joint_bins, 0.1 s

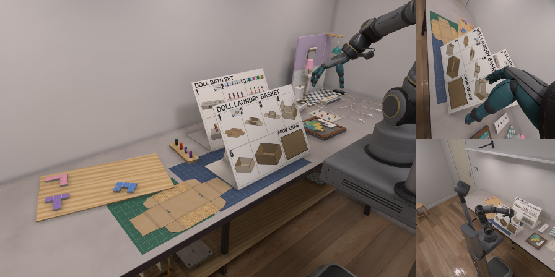R joints 32 -18 -1 132 40 60 -90, 344 -67 313, 0 0 -100, 80 60 0, 81, tips 13 -9 104, 17 87 105, 3 88 105. Torso joints 594. Base. Camera -196 930 636, 69 -56 -46, -63 -78 1

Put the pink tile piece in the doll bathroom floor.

128 128 128 128 128 128 128 255 128 128 128 128 128 128 128 128 128 128 135 147 128
